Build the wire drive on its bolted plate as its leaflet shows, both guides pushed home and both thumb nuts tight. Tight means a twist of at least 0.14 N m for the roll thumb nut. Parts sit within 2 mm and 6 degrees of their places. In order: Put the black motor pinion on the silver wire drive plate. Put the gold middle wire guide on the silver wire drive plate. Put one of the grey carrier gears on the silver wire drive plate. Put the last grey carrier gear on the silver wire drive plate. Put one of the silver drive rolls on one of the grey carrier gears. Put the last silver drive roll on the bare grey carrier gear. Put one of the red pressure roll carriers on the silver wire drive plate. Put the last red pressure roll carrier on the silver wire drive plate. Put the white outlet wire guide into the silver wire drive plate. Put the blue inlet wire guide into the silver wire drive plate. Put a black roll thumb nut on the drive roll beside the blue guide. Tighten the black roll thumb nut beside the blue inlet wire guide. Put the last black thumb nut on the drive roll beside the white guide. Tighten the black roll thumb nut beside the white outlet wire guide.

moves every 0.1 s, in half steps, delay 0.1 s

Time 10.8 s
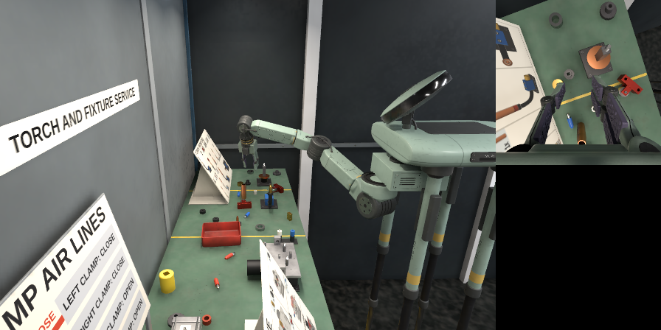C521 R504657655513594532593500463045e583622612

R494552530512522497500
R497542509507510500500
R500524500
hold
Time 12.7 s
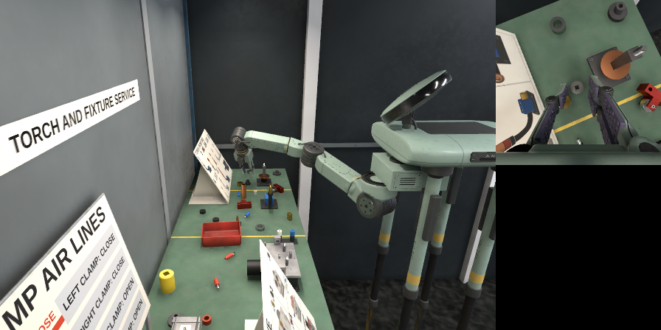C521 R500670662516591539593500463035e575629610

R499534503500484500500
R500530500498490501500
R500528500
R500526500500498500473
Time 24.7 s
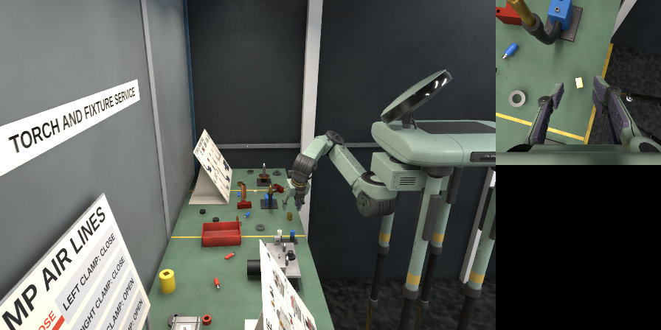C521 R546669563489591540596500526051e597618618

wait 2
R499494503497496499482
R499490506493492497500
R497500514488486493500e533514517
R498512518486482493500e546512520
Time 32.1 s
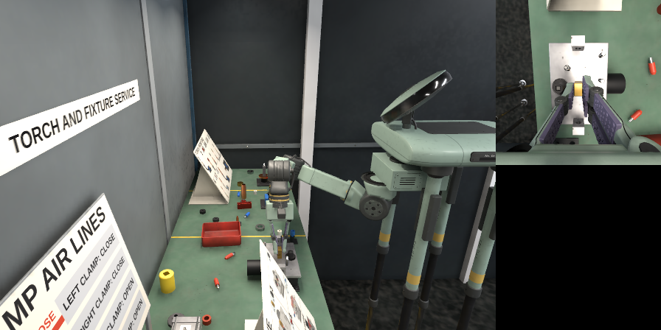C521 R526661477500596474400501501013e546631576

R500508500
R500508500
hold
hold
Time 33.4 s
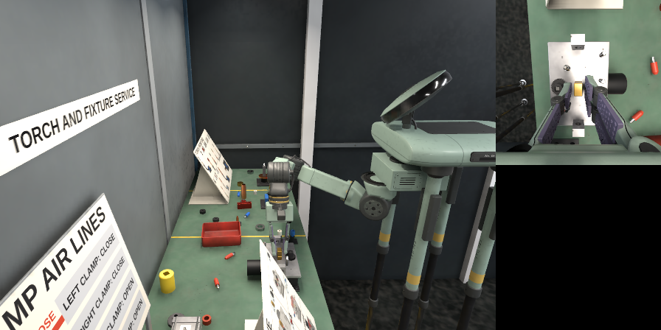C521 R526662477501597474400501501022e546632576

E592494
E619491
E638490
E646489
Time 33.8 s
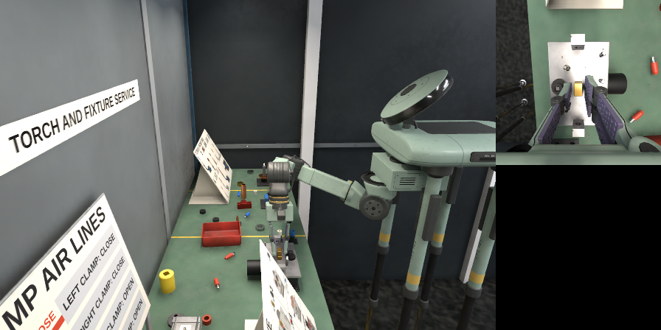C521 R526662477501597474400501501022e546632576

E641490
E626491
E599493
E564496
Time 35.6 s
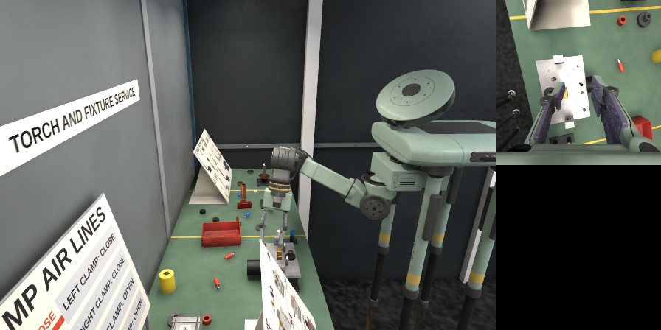C521 R517648472482595475402486517049e548620570

R415502448490532508500e477516441
R411506445489532502500e481510435
R407510440488532497500
R407514440486530493500
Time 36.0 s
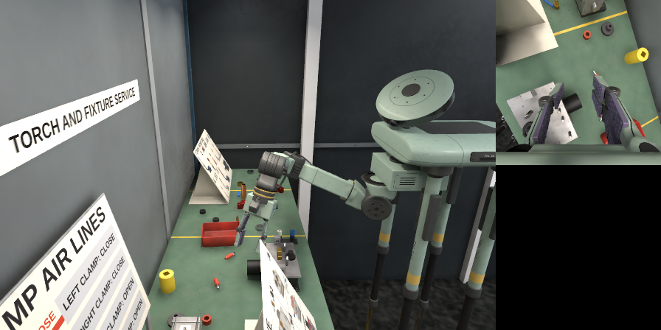C521 R499648461471592476410482541049e543622556

R409516442484530494500
R406518442484532499500
R406520442484534502500
R410524444486534507500
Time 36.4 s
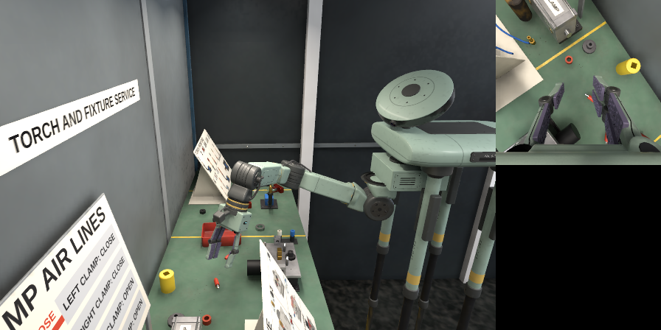C521 R479651448469591473422492561049e540625538

R409530442484534509500
R416538446483532511500
R427552454483530511500
R448560470487526508500
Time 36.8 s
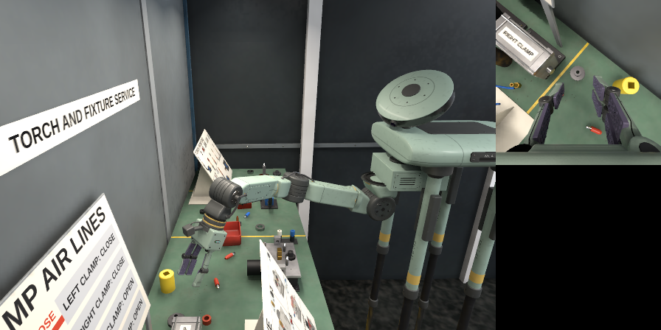C521 R460657436459587472439497579049e542630519

R471556483491516506500
R490548493495508504500
R498528499
hold
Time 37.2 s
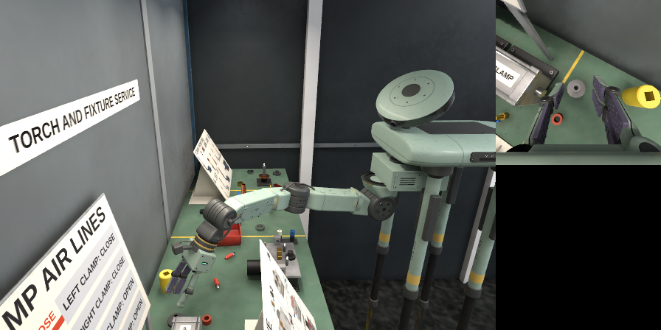C521 R453668432453584472450500587049e541636515

hold
hold
hold
R496514495500500500490
R492526487
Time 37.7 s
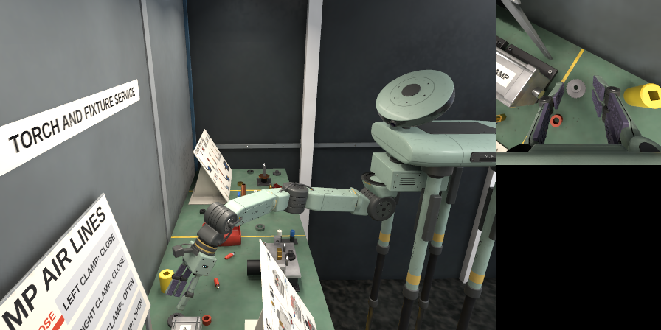C521 R453669432452583472450500587049e541636515

R493534486
R497534491501500503500
R499530497
R499524502500500500471
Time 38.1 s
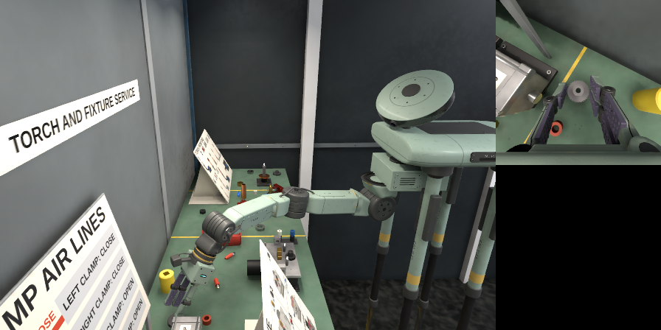C521 R451676430452583472450500587039e541640513

R500514500
R501508498
hold
hold
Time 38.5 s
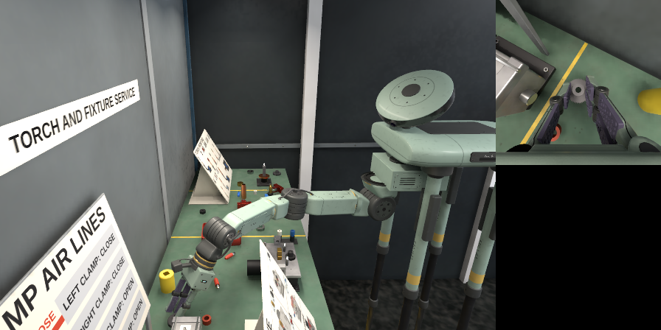C521 R451679430452583472450500587022e540641514

hold
hold
hold
R498502499
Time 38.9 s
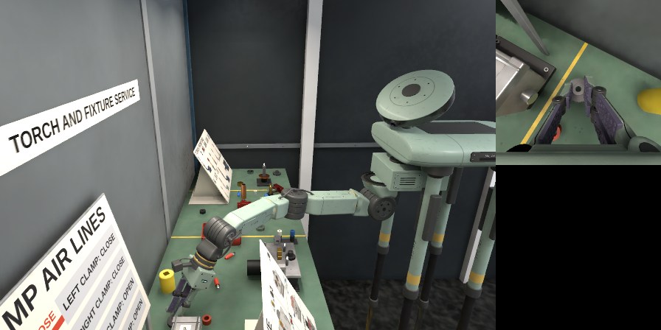C521 R451679430451583472450500587019e540641514

R498492499
R500478500
R500472500
R500472500
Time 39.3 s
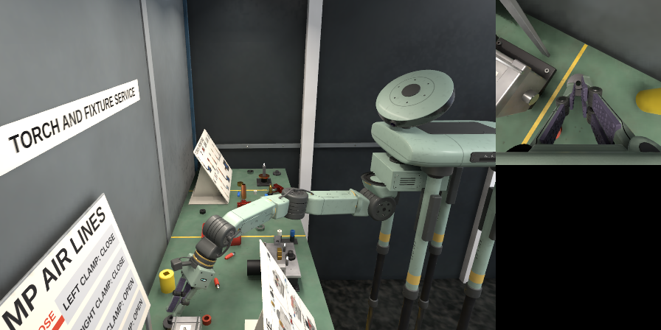C521 R451677430452583472450500587010e541640513

R500484500
R500494500
hold
hold
R511496509503494495539
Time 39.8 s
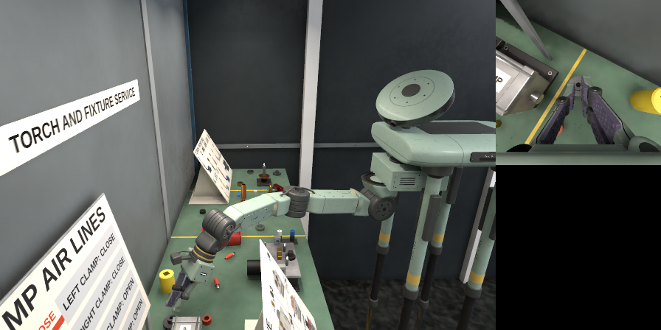C521 R451673430452583472450500587010e541639512

R523492520508488491500
R535488533512482486500
R547488538514478483500
R550488543515476481500
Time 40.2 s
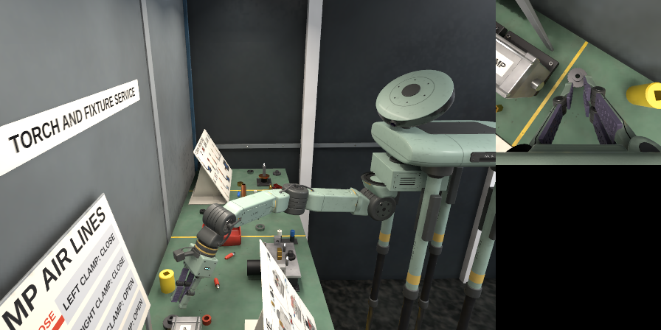C521 R456672434459587473443499582021e541637516

R548492539513476480500
R536496529510482485500
R521500519507488490500
R511502509
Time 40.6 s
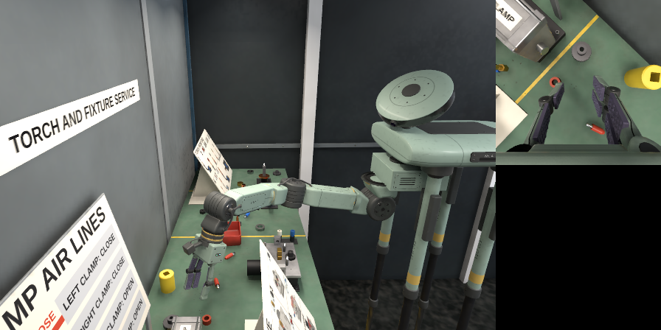C521 R465670441473593475432499573049e540635522

hold
R502500501501500498500
hold
hold
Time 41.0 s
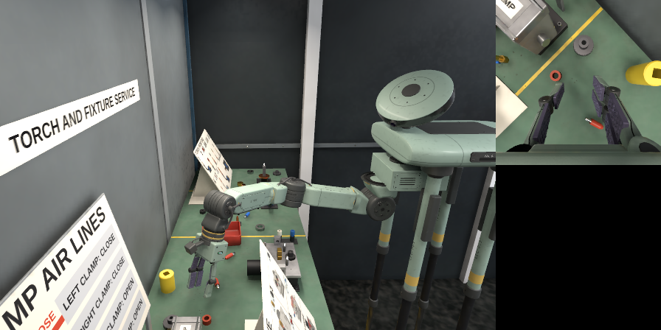C521 R467670443477594477429500570049e539635523

B501501500
B508506500
B520515500
B531524500
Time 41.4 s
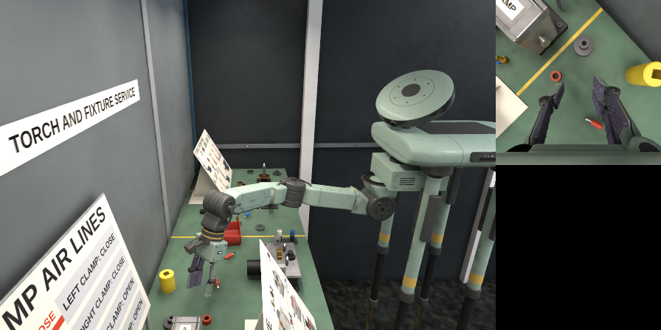C521 R466669442477594477429500570049e538634521

B537528500
B535526500
B526520500
B512509500
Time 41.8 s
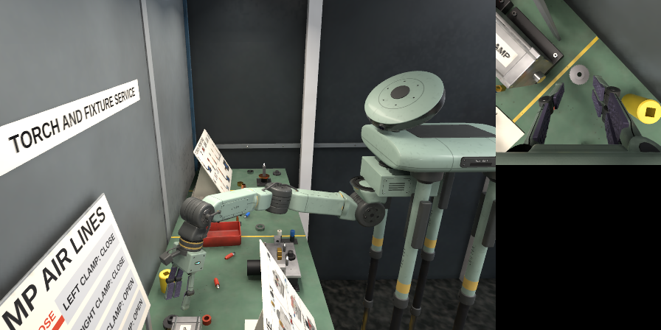C521 R451670431477595477429500570049e524634510

hold
hold
hold
hold
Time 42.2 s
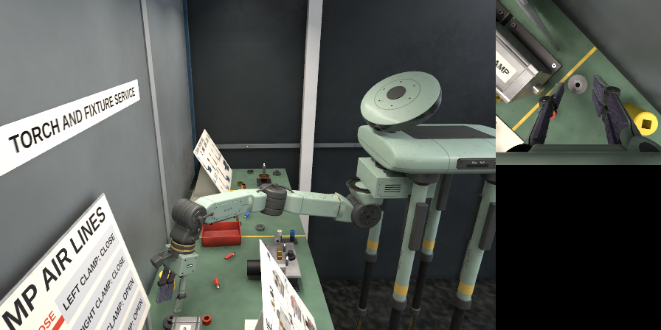C521 R448669429477594477429500570049e521634508

hold
hold
hold
hold
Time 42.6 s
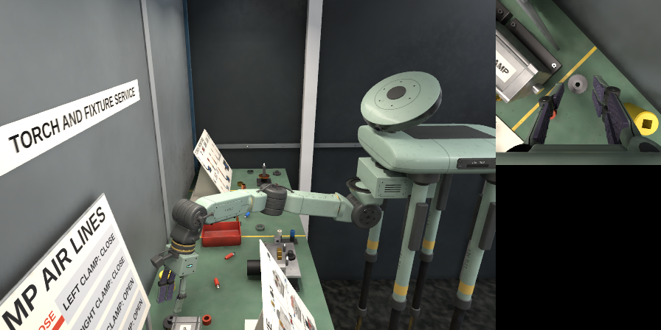C521 R448670429477594477429500570049e521634508

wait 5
R502500501
hold
hold
hold
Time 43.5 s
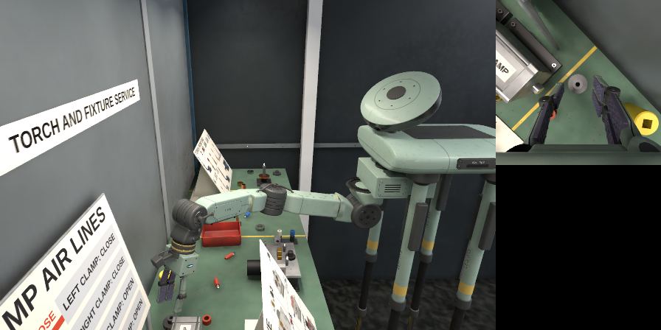C521 R448670429477594477429500570049e521634509

R499514497500500500490
R496528495
R496536495
R498536496
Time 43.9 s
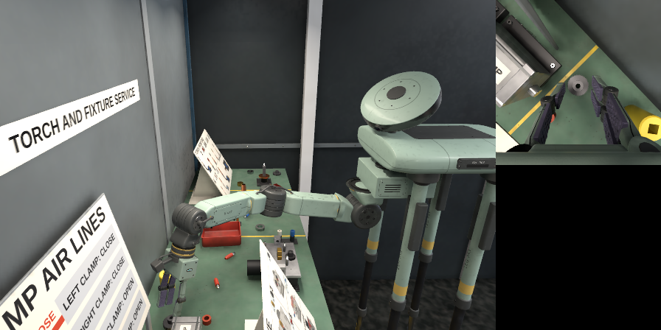C521 R448674428477594477429500570042e520636509

R498530499500502500500
R500522500500502500471
R500514500
R500508500
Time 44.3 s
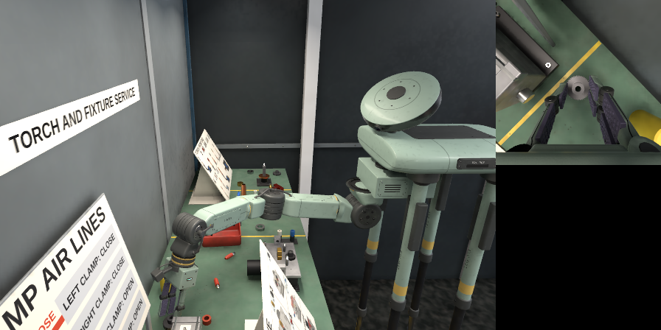C521 R448680428477595477430500571033e520639509

hold
hold
hold
hold
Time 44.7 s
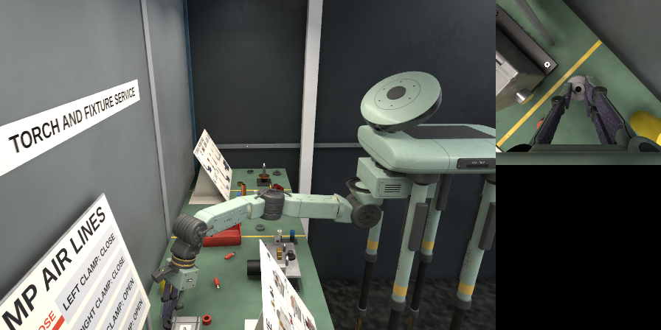C521 R448680428477594477430500571021e520640510

hold
R500498500
R500486500
R500474500
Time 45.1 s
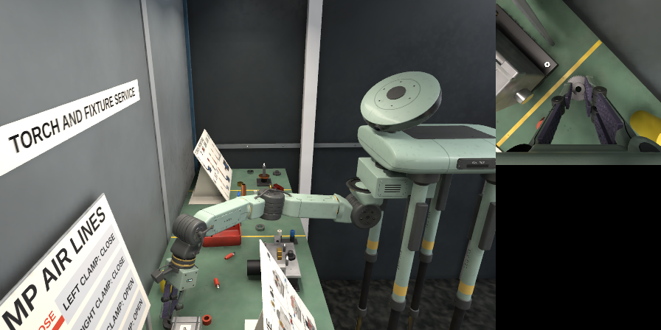C521 R448680428477595477430500571021e520640510

R501468498
R500472500
R500484500
hold
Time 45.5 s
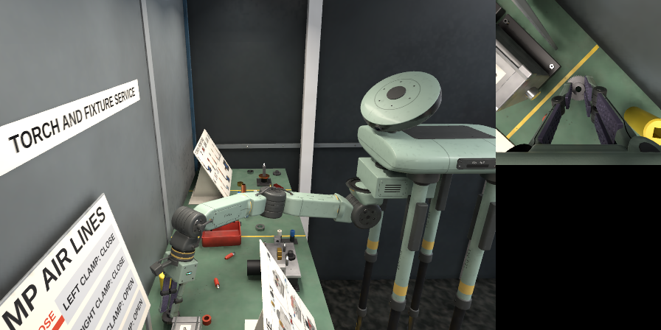C521 R448674428477595477430500571021e520637508

hold
hold
R510482507499500504500
R526464515499502509500
R548452525498504511500
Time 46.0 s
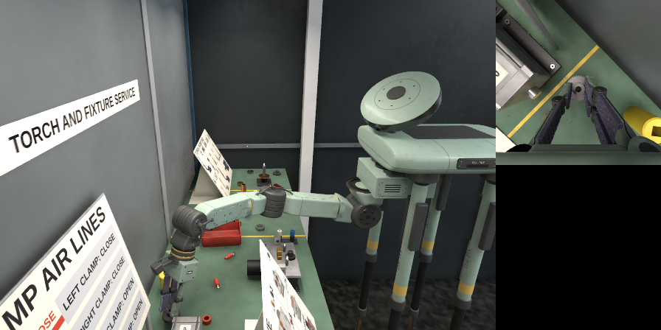C521 R448673428476594477430499571021e520636510

R567452533496506509500
R581452540497506508500
R588454545498506503500
R591458544
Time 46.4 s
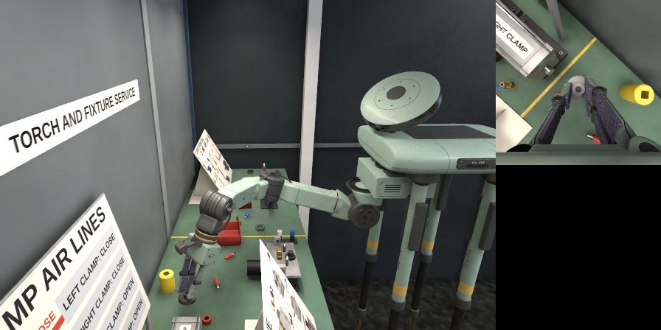C521 R462663435466591476433495574021e521629529

R591460544501504496500
R591462544501506496500
R594462546499506494500e519478554
R594466546500504493500
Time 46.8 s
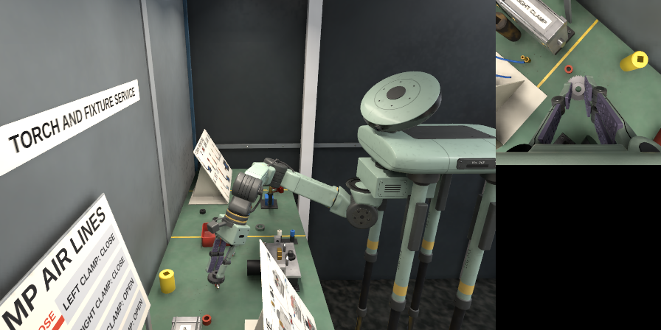C521 R481654444465591477436495577021e525622543

R593468545500504493500
R597470546502504494500
R597472546500504493500
R597474546500506493500
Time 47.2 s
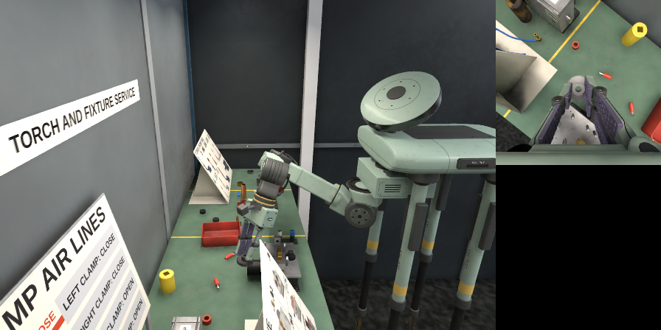C521 R502647454468592477438498579021e530618554

R596480547500506493500e523488537
R593492545502504494500e518496534
R581504540503504492500
R559520527503504492500
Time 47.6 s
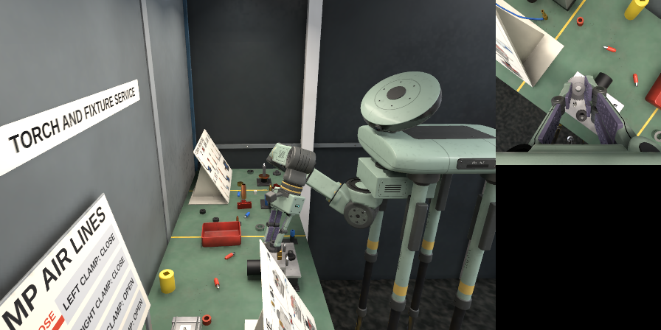C521 R522644464470593478441500581021e535615563

R533532515504502493500
R513534506
R504526501
R502514501
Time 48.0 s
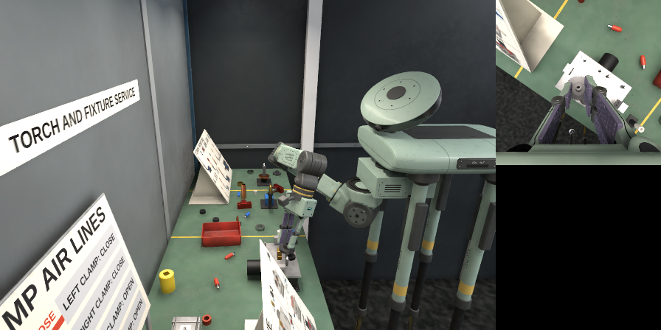C521 R531650468473594481443500582021e536616566

hold
hold
hold
hold
R501506498
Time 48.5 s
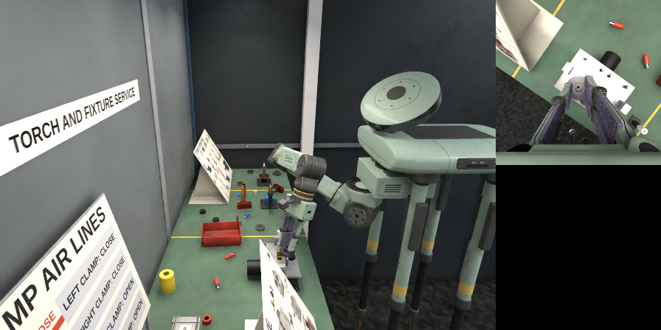C521 R531652468473594481443500582021e536617566

R501514498
R501518498
R500514500
R500514500
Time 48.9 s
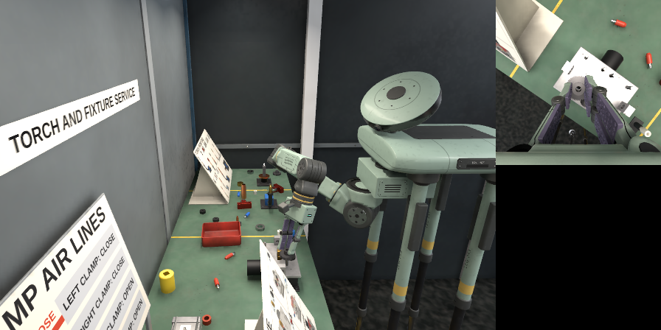C521 R531655468473594481443500582021e535617566

R500514500501500498500
R500514500
R500514500
hold
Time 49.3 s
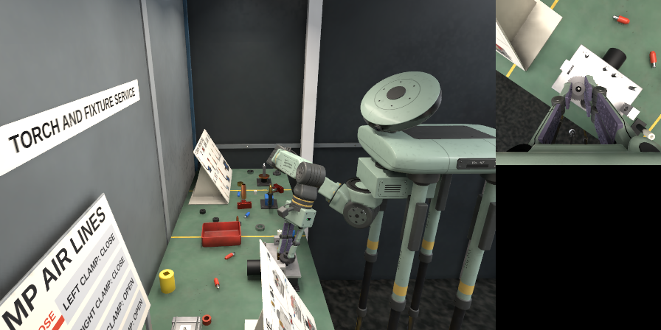C521 R531658468474595482443500582021e535618567

hold
hold
R500508500
R500516500
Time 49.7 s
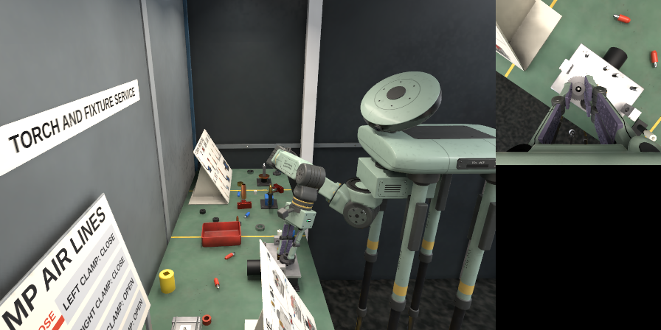C521 R531659468474595481443500582021e535619567

R500520500
R500518500
R500510500
hold
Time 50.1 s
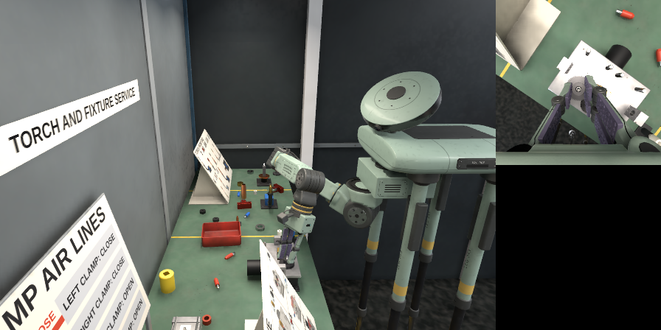C521 R531663468474595481443500582021e534620567

hold
R500502500500500500514
R500502500500500500509
hold
hold
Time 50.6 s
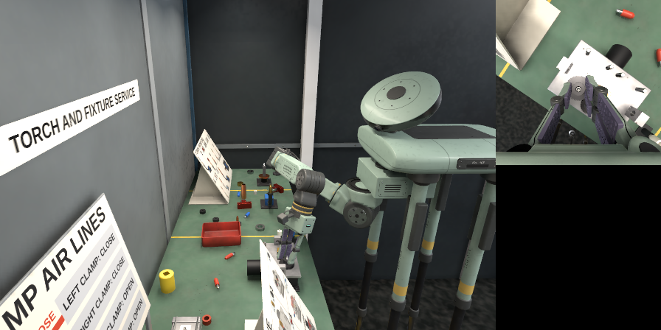C521 R531663468474595482443500582026e534620567

hold
hold
hold
hold
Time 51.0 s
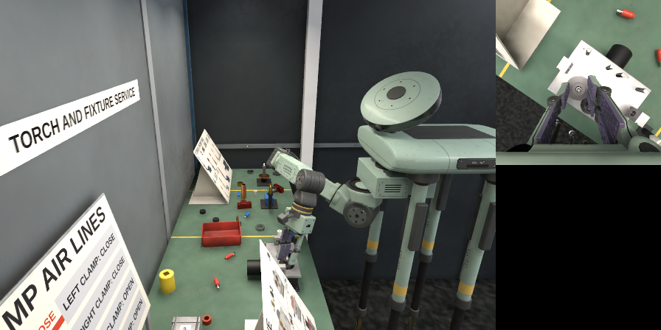C521 R531663468474595481443500582030e534620567

E498500
E482500
E453500
E419500
E393500
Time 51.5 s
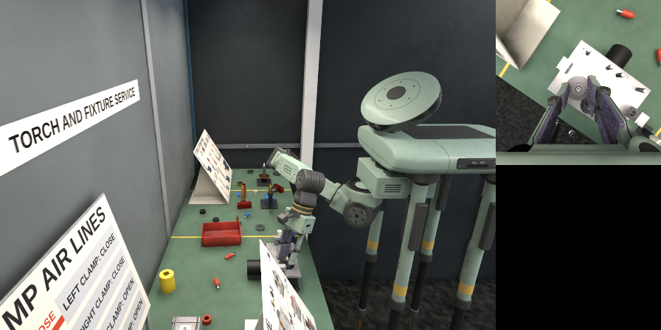C521 R531663468474595481443500582030e534620567

E383500
E391500
E415501
hold
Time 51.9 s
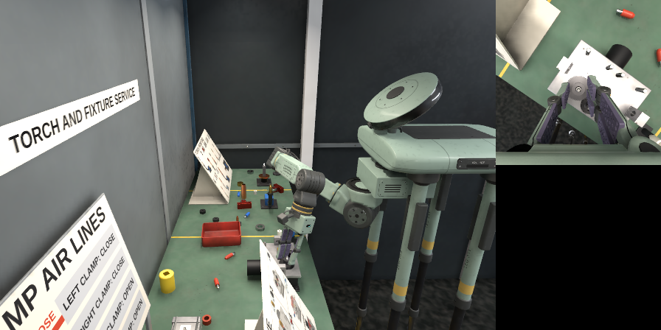C521 R531663468474595481443500582030e534620567

hold
hold
hold
hold
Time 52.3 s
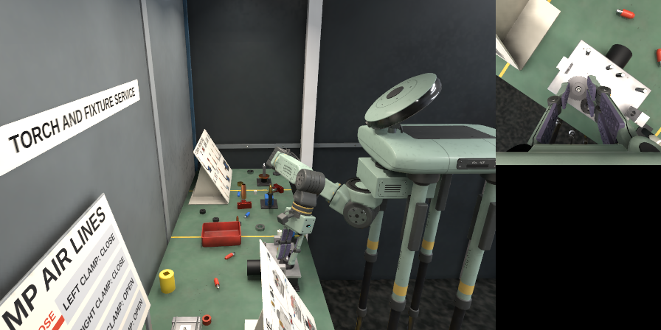C521 R531663468474595481443500582030e534620567

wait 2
R500476500
R500452502500502500519
R499434508496510502500e513478504
R497430523492520503500e520480518
